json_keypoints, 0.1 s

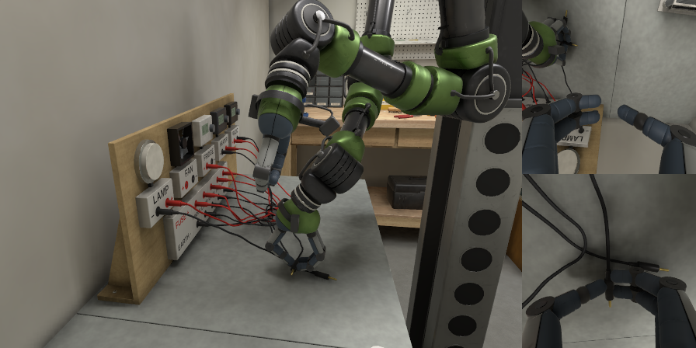R 276 238 822, 2 5 -100, -100 8 -2, 5, tips 0 -11 128, 12 10 129, -12 11 130. L 315 390 1061, 22 0 -97, 0 100 0, 20, tips 0 19 129, 12 -18 130, -12 -18 130. Base. Camera 225 874 1252, 18 -93 -33, -98 -18 -2
{"right": {"points": [273.4, 231.2, 942.2, 288.1, 236.7, 822.6, 263.5, 238.6, 822.2], "thumb": [0.0, -11.4, 127.5], "index": [11.5, 10.0, 129.4], "middle": [-11.5, 10.8, 130.2]}, "left": {"points": [288.7, 390.6, 1178.0, 315.3, 410.5, 1061.0, 315.5, 370.1, 1061.1], "thumb": [0.0, 19.4, 129.2], "index": [11.5, -18.0, 130.5], "middle": [-11.5, -18.3, 130.5]}, "base": [0.0, 0.0, 0.000]}

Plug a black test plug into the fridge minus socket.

{"right": {"points": [271.4, 190.8, 984.2, 273.3, 198.2, 864.0, 254.0, 203.3, 865.7], "thumb": [0.0, -3.7, 123.3], "index": [11.5, 5.0, 127.0], "middle": [-11.5, 3.3, 126.9]}, "left": {"points": [288.5, 390.1, 1178.1, 315.0, 410.1, 1061.0, 315.2, 369.7, 1061.1], "index": [11.5, -18.5, 130.2], "middle": [-11.5, -18.9, 130.3]}}
